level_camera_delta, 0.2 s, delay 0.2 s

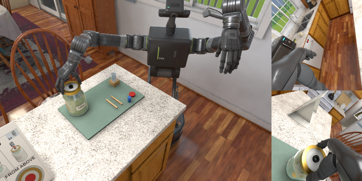R -335 646 722, 0 100 0, -74 0 -67, 87, tips 14 -3 125, 24 99 126, 6 98 125, -10 40 63, -21 39 57. L 358 454 665, 0 100 0, 12 0 99, 96, tips 15 12 123, 21 -106 124, 4 -106 125, -13 -107 122, -28 -104 102. Base. Camera 832, 0 68 73, 100 0 0

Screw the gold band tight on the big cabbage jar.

R499501499501587500485t502526501i499489502m500486499r500500495l500501496 L500500499500500500500 B500500500
